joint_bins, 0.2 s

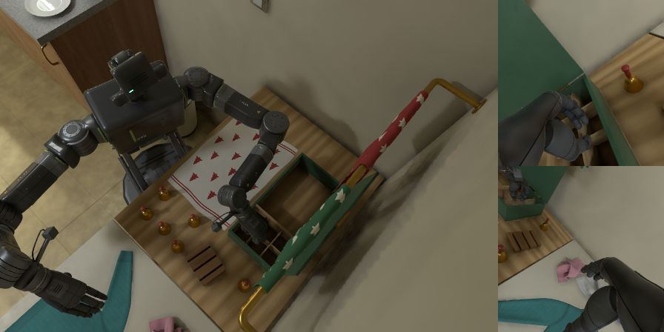R joints 102 65 -54 87 95 -92 -8, 520 -381 1062, 0 0 -100, 85 52 0, 96, tips 15 -12 123, 21 106 124, 4 106 125, -13 107 122, -28 104 102. L joints 97 29 -85 94 50 -90 83, 608 124 866, 2 1 -100, -94 -33 -2, 16, tips 15 -31 124, 23 -63 125, 6 -63 125, -10 -40 66, -22 -39 59. Torso joints 181. Base. Camera 784 -97 2052, -32 28 -91, 54 84 7

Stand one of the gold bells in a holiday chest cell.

128 128 128 128 128 128 128 255 128 128 128 128 128 128 128 128 128 128 128 128 128 128 128 137 122 130 118 133 135 115 49 128 129 128 128 127 128 128 127 128 128 128 128 128 128 128 128 128 128 128
